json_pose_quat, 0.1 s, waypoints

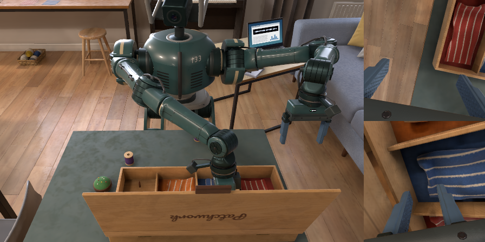R 612 118 71, 31 6 -95, -95 2 -31, 37. L 462 357 202, 17 0 -98, 0 -100 0, 100. Base. Camera 1060 -9 746, -79 1 -62, 2 100 0
{"right": {"position": [0.612, 0.118, 0.071], "rotation": [0.133, -0.694, 0.702, -0.087], "gripper": 0.037}, "left": {"position": [0.462, 0.357, 0.202], "rotation": [0.001, -0.996, -0.001, -0.088], "gripper": 0.100}, "base": [0.000, 0.000, 0.000]}

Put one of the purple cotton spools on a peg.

{"right": {"position": [0.587, 0.118, 0.101], "rotation": [0.136, -0.693, 0.703, -0.085], "gripper": 0.043}, "left": {"position": [0.463, 0.357, 0.201], "rotation": [0.002, -0.996, -0.008, -0.087]}}
